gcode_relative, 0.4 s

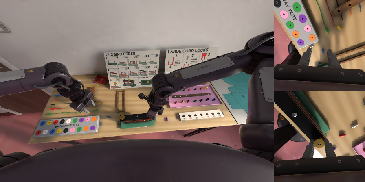R 325 -102 125, 0 0 -100, 86 -50 0, 27. L 366 274 157, 0 -1 -100, 90 -43 0, 42. Base. Head -2 56. Camera 126 -1 691, 55 -2 -83, -3 -100 0

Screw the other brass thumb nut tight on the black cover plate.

T1 G91 G1 X-0.3 Y0.2 Z0.0 A-0.1 B-0.1 C-49.6 S0.3
